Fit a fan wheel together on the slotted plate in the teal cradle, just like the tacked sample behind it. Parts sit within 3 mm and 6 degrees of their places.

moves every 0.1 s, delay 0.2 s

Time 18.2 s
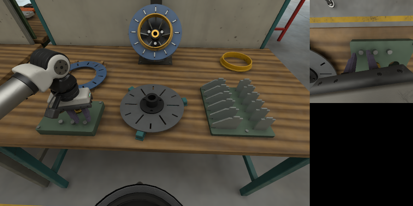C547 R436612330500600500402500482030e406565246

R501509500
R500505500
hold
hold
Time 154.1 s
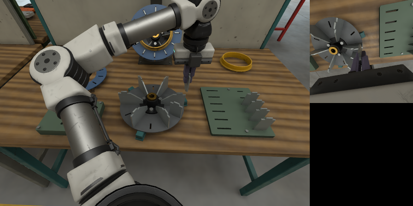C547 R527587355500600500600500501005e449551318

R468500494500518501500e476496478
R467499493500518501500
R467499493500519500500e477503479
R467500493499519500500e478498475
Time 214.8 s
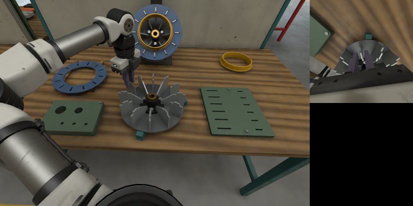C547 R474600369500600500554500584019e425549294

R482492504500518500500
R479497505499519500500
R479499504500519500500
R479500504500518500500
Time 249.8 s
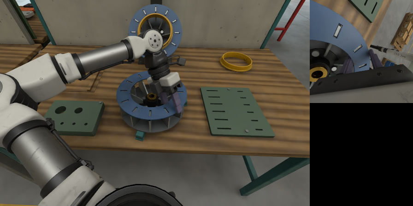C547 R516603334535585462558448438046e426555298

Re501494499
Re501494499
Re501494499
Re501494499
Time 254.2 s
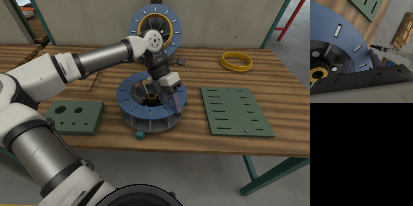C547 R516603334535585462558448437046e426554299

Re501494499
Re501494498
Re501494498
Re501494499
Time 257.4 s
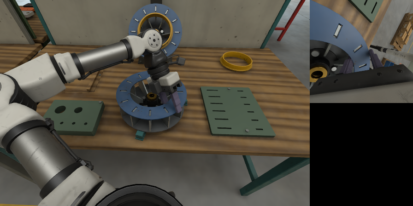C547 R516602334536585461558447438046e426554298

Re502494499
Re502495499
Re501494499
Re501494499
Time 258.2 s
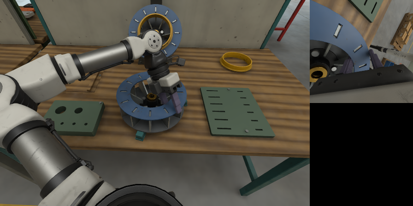C547 R516603334536585461558447438046e426555298

Re501494499
Re501494499
Re501494499
Re502494499
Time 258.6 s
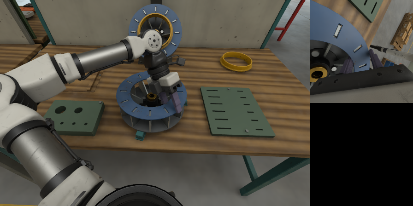C547 R516603334536585461558447438046e426555298

Re502494499
Re501494499
Re501494499
Re501494499
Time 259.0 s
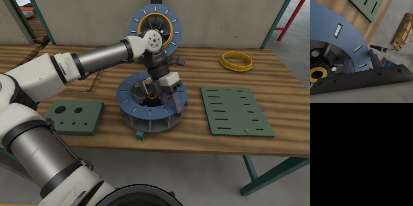C547 R516603334536585461558447438046e426554298

Re502494499
Re502494499
Re501494499
Re501494499
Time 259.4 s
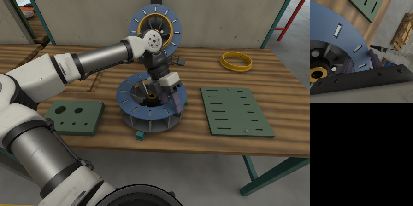C547 R516603334536585461558447438046e426554298

Re501494499
Re502495499
R500498501e502494499
Re502494499
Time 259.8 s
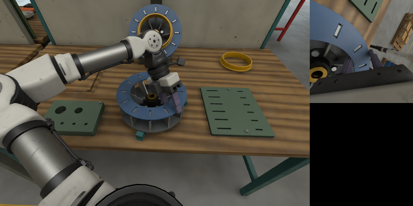C547 R516603334536585461558447438046e426555298

R499498501e501494499
Re501495499
R499499500e501495499
Re501494499
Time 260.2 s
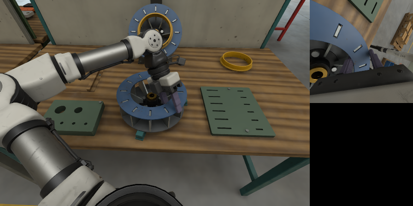C547 R516603334536585461558447438046e426554298

Re501494499
Re501494499
Re501494499
R499498501e501494499
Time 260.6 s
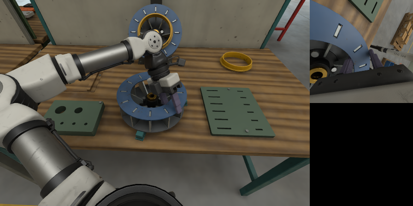C547 R516603334536585461558447438046e426555299

Re501495499
Re501495499
Re501494499
Re501493499
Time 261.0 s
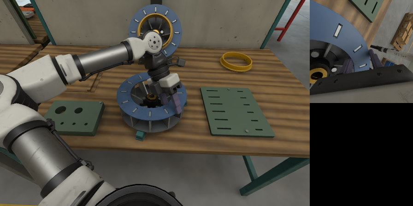C547 R516604334536585461558447438046e426555299

Re502493498
R499497501503500503500e502494498
Re501494499
Re501493499
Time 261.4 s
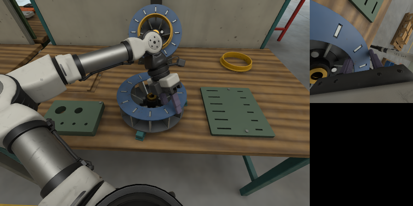C547 R516603334536585462558447438046e426554299

R499498500e501494499
Re501495498
Re501494499
Re501494499
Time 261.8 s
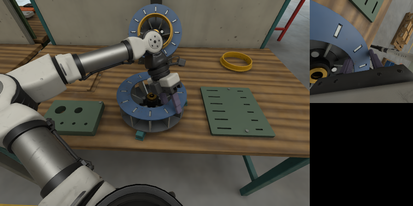C547 R516603334535585462558448437046e426555298

Re501494499
Re501494499
R499498501e501494499
R499499501e501495499
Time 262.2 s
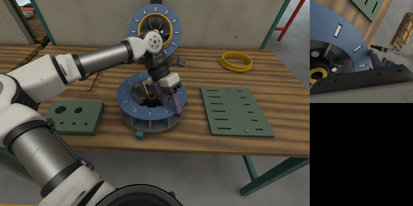C547 R516603334535585462558448437046e426555299

R499499501e501495499
R499499501e501495499
R499499500e501494499
R499499500e501495499
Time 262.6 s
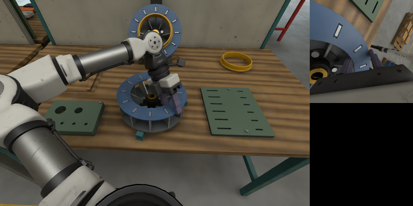C547 R516604334535585462558448438046e426555299

R499499501e501494499
R499499501e501495499
Re501494499
R499499500e501494499
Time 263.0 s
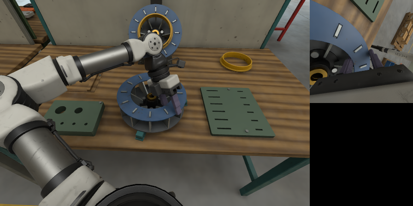C547 R516605334536585462558448437046e426556299

Re501494499
R499499500502501502500e501495499
Re501495499
R499499501e501495499
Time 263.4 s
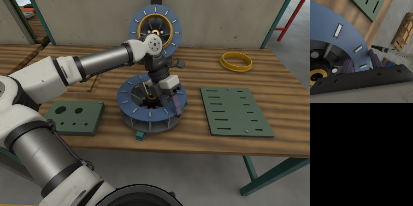C547 R516605334535585462558448437046e426556299

Re501495499
Re501495499
Re501495499
Re501496499
Re501496499
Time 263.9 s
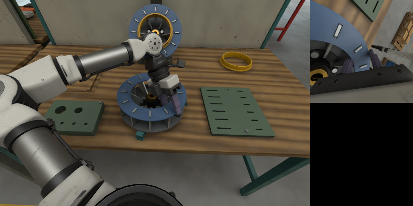C547 R516605334535585462558448437046e426555299

Re500495499
Re500495499
Re501495499
Re501496499
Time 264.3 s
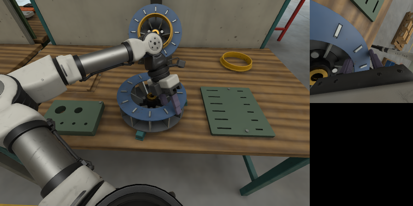C547 R516605334535585462558448437046e426556299

Re500496499
Re500495499
R500501500500500500514e501495499
R500501500500500500509
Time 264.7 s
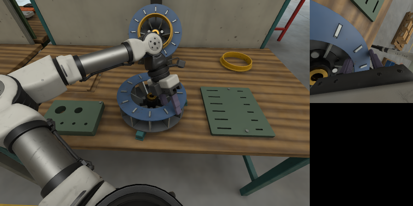C547 R516605334535585462558448437046e426556299

hold
hold
hold
hold
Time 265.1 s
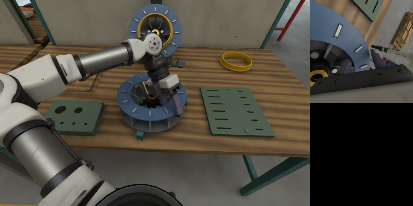C547 R516605334536585461557447437055e426555299

R499499500
R498496501
R497493503
R497490504
R496488505
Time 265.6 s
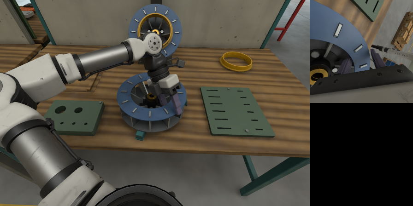C547 R516604334535585462558448437055e426554298

R494486506
R493484507
R493483508
R493483509502502501500
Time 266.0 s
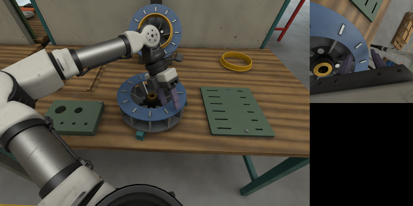C547 R514599337535585462558448437055e426552298

R492485510506505504500
R492487510509508506500
R492488511511509507500
R492488513511508507469
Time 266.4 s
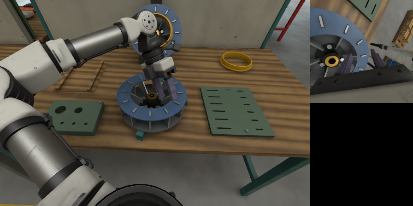C547 R511592340532588464557452433055e428549298

R491489514511508506500
R492490515511509506500e504499505
R492491516510509507500e504503507
R493491516510508507500
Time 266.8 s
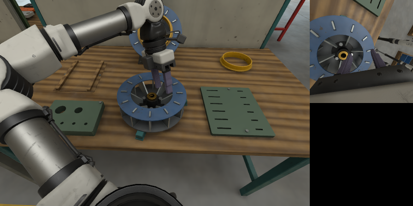C547 R507587346519595475551469420049e431543298

R492491516511508507500
R493492515511508506500
R494494513511508506500
R496496510508507505500
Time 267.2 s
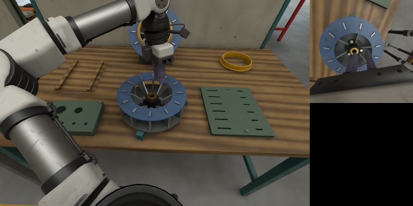C547 R504583352507599489543487411024e433542300

R498498505504503503500
hold
hold
hold
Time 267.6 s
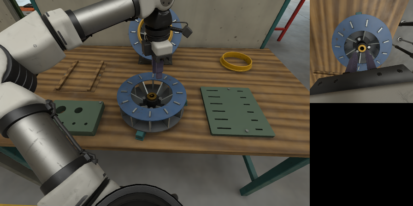C547 R502582357500600500535500406024e434539299

hold
hold
hold
R501500499
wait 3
B500499499
